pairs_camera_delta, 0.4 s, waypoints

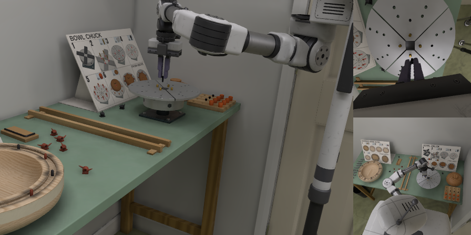R -48 -153 1383, -9 93 36, 97 17 -20, 9. Base. Camera 468, 8 -94 -32

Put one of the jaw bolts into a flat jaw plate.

position x=-29 y=+20 z=-26 rotation rx=+1.7 ry=-17.3 rz=-6.3 grip=-9 | base forward=+0 left=+0 turn_left=+0.0
